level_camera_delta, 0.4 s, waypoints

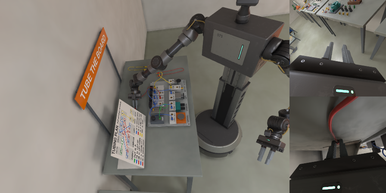R -303 1208 872, -8 64 -76, 100 0 -10, 12. L 441 997 300, -49 45 -75, -47 59 66, 28. Base. Camera 2083, -14 77 62, 98 18 0

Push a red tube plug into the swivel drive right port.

R504373508523467536488 L500500500 B500500500
